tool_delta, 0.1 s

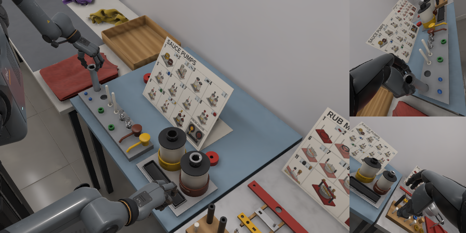R -46 855 461, 29 93 24, 71 -37 59, 70, tips 17 3 124, 27 90 125, 6 90 125, -13 40 67. L -369 947 1168, 0 100 0, -98 0 21, 34, tips 17 -20 123, 26 -71 125, 6 -70 125, -13 -40 61. Base. Camera 1967, 0 74 68, 100 0 0

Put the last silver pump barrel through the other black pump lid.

R500500500500500500499t500501500i500500500m500500500r500500499 L500500488500500500485t501481495i499511498m500510497r500499497 B500500500
